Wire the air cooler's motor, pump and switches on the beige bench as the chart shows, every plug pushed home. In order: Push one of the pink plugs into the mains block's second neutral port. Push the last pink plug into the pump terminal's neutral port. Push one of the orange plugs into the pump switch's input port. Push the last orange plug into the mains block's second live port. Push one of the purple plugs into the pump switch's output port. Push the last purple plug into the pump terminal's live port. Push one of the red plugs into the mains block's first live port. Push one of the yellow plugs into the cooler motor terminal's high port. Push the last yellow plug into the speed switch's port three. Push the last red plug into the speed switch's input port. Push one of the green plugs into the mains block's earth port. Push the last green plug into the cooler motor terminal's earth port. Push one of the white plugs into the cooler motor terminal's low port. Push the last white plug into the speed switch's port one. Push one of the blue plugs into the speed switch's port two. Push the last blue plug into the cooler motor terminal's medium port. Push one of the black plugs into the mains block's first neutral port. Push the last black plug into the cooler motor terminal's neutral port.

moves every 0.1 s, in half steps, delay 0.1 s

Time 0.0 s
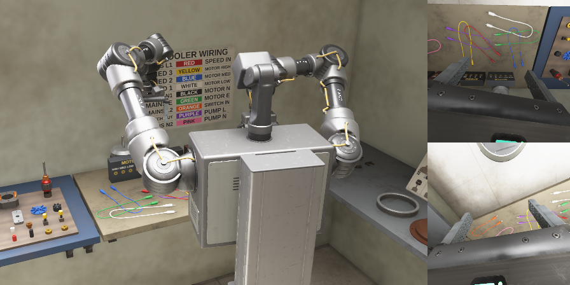C524 R543674627500600500403500476110e601602645 L446664659500600500403500476110e433594598

hold
B502500503
B506500513
B511500526
L496502501 B516501539
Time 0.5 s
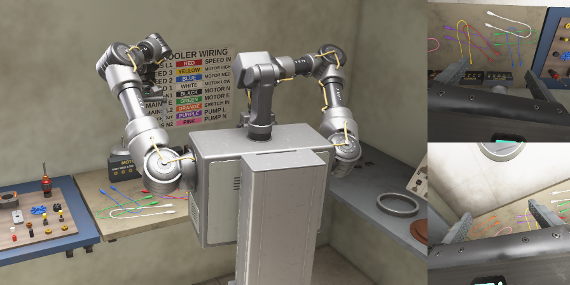C524 R539674629500600500404500472110e596602649 L441663658500600500404500472110e430594597

B521501549
R493500501 L494502500 B526501558
R496500500 B529502565
L497500501 B531502573
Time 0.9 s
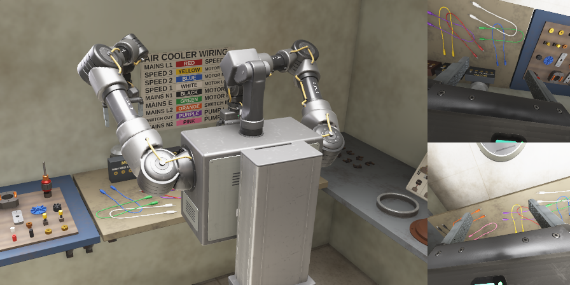C524 R518674638500600500410500457110e572602667 L417664650500600500410500457110e416594588

B534502577
L497500498 B535502577
B534503577
B532502575
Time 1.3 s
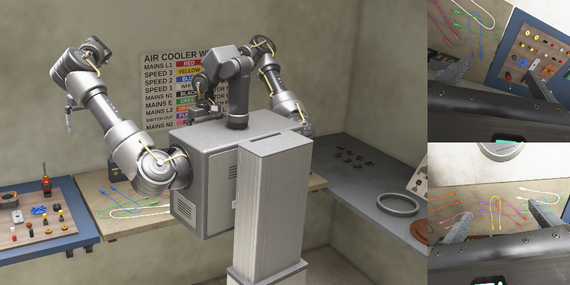C524 R489674645500600500422500437110e535602685 L388664633500600500422500437110e401594572

B530502568
B527502560
B523501552
B518501540
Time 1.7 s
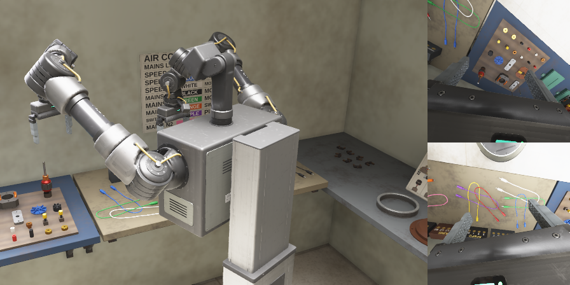C524 R465674644500600500435500424110e502602693 L367664614500600500435500424110e392594557

L504498502 B512501529
B507501517
R507498500 L507498503
hold
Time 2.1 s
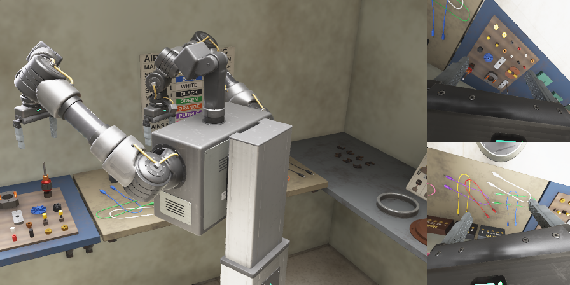C524 R457674643500600500440500420110e492602694 L362664608500600500440500420110e390594553

hold
hold
hold
hold
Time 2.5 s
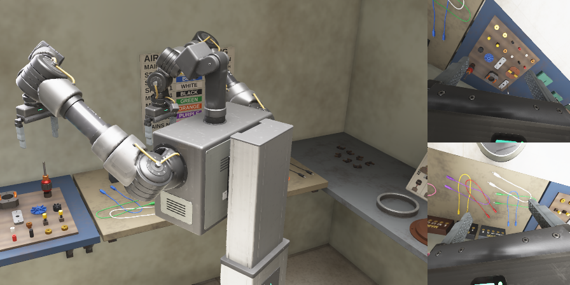C524 R458674644500600500440500420110e493602694 L362664608500600500440500420110e390595553

hold
L502498499
hold
hold
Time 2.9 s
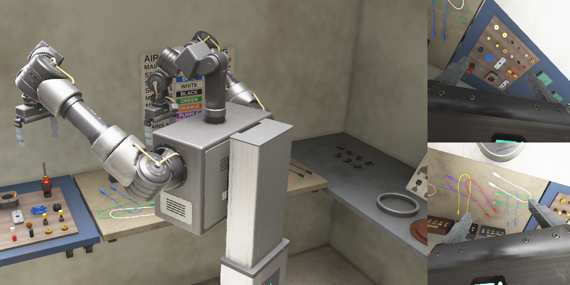C524 R458674644500600500440500420110e493602694 L363664608500600500440500420110e390594553

B500500500
R500494500 L500494500
R500482500e500484500 L500482500e500484500
R500470500e498468501 L502468499e499468498
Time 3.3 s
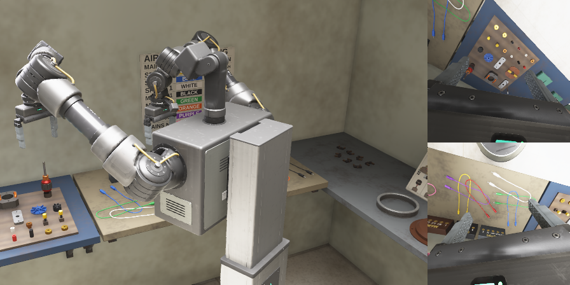C524 R458673644500600500440500420110e493601694 L362662608500600500440500420110e390593553

R502458499e498456501 L502458499e499456498
R502450499e502452499 L502450499e502454503
R500444500e503450498 L500446500e505452504
R500450500e502454499 L501450502e504454502
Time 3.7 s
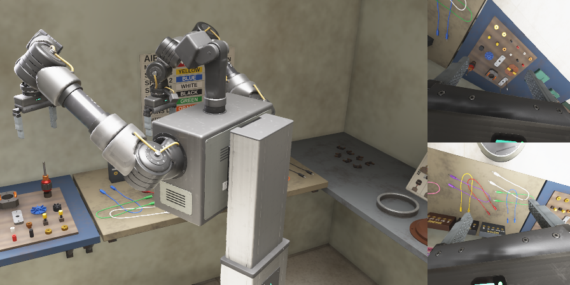C524 R458663644500600500440500420110e493591694 L362652608500600500440500420110e391584553

R502458499e500458500 L500458500e500458500
R500458500e500458500 L500458500e500458500
R500458500e500458500 L500458500e500458500
R500456500e500456500 L500456500e500458500
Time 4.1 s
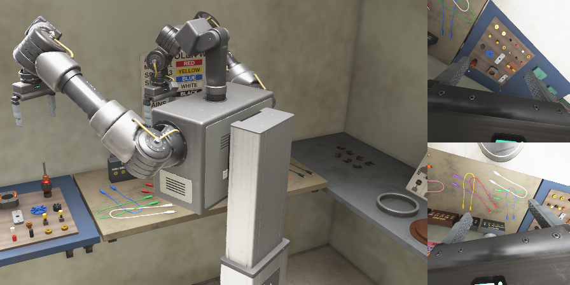C524 R458654644500600500440500420110e493582694 L363643608500600500440500420110e391575553

R500456500e500456500 L500456500e500456500
R500458500e500458500 L500458500e500458500
R500462500e500460500 L500460500e500460500
R500462500e500460500 L500460500e500460500
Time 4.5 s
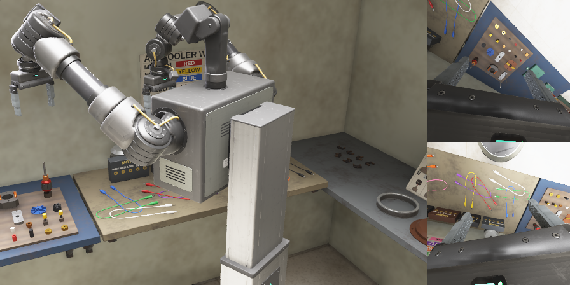C524 R458645644500600500440500420110e493573694 L363634608500600500440500420110e391566553

R500458500e500458500 L500460500e500458500
R502458499e500458500 L500460500e499458498
R502462499e498462501 L500462500e496460498
R500472500e495468503 L500470500e492466495
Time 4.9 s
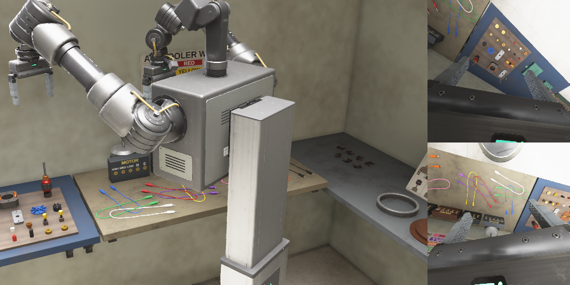C524 R458636644500600500440500420110e493564694 L362626608500600500440500420110e391557553

R500484500 L500484500e493480497
R500496500 Le499494498
hold
hold
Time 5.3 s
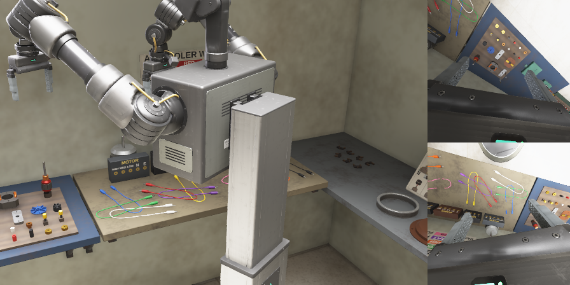C524 R458635644500600500440500420110e492562694 L362624608500600500440500420110e390555553

hold
hold
hold
R498500504500504500500
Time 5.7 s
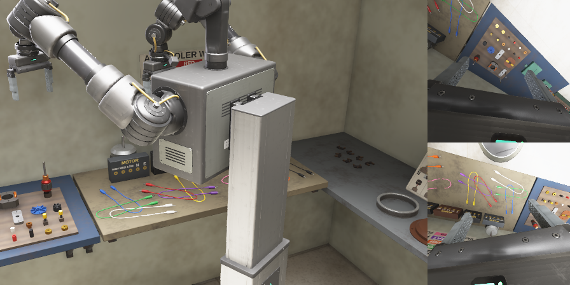C524 R458635644500600500440500420110e493562694 L362624608500600500440500420110e390555553

R494502516499514503500 L500500500
R490506533496526505500
R486510552494538506500e537518535
R486514571494550509500e551520541
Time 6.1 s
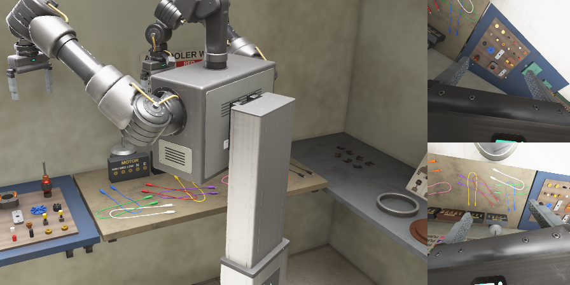C524 R456636650497600498427497432110e496565699 L362624608500600500440500420110e390555553

R487518590493564512500e563528550
R491526608492576513500e574538555
R501536626490586511500e586546556
R516546642491592508500e596552552
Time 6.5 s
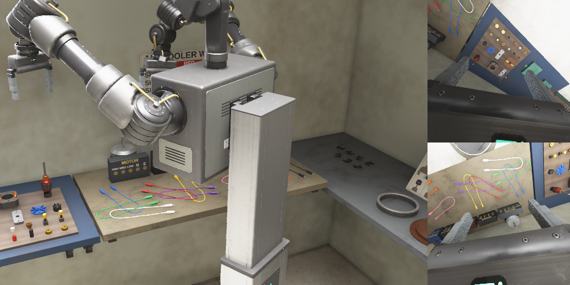C524 R454641671488599496403487478110e511572710 L362624608500600500440500420110e390555553

R536558658493600507500e607556547
R559568664494606506500e615560542
R584580667496610505500e624564534
R612588661497610502500e626564521
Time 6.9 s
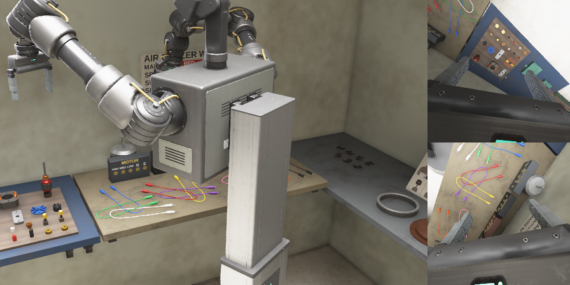C524 R464655705483598501415484550110e534585719 L362624608500600500440500420110e390555553

R638596651497612499500e632566509
R658600634501610497500e628566498
R672602610501602494500e623562487
R681598588503596491500e613558479
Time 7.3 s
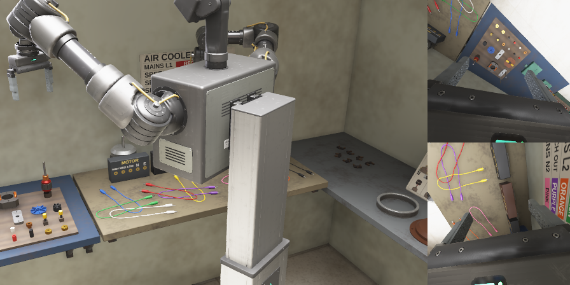C524 R495676733489599511474487596110e561598719 L362624608500600500440500420110e390555553

R684594564504590488500e601552472
R674582540505580490500e591544467
R661572524505570490500
R640558510505556490500
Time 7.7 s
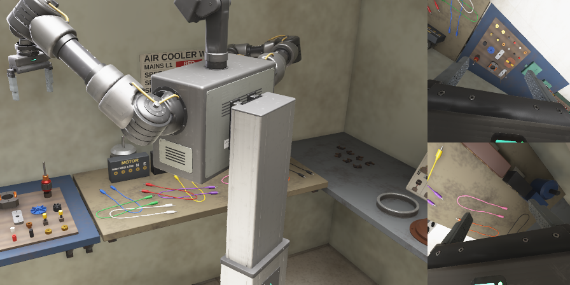C524 R531694744505599515531484594110e581608713 L362624608500600500440500420110e390555553

R612546499505544490500
R580532496503532491500
R550518496503520493500
R522508498
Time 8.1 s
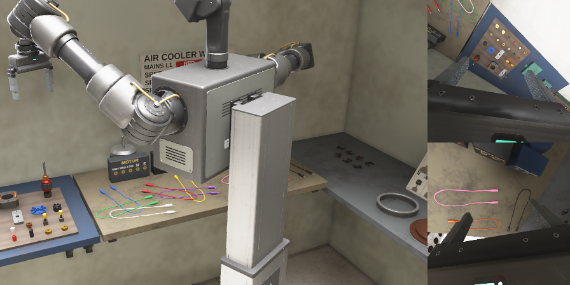C524 R549701744514598515552480583110e589612709 L363624608500600500440500420110e390555553

R504500500500502500500
hold
hold
hold
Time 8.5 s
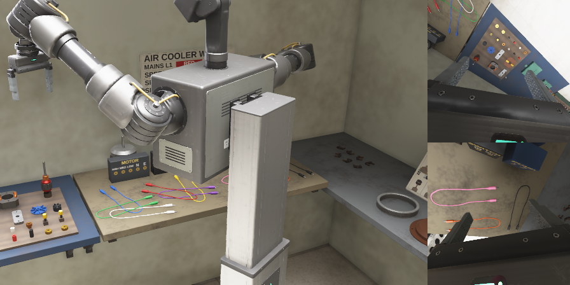C524 R550701744514598515553480582110e589612709 L362624608500600500440500420110e390555553

R500504500500504500460 L506500491500504500500
R500508500501512502460 L515500479500508500500e499486469
R499516498502532506460 L532500450500520500500e504468433
R499526498501552509460 L553500420500532500500e511452400
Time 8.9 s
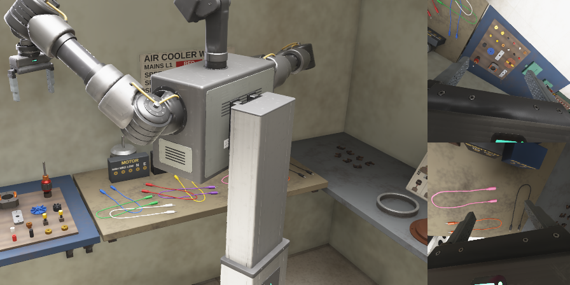C524 R550703744514598513562481576082e589612709 L366624604500600500434500425110e390552546

R500536496501570513460 L575498392500542500500e512454371
R500540496504578514460 L587498377502546499500e511470359
R499544498507582515468 L588500371501550497500e510488358
R498546501510584512500 L585500374499550498500e513498365
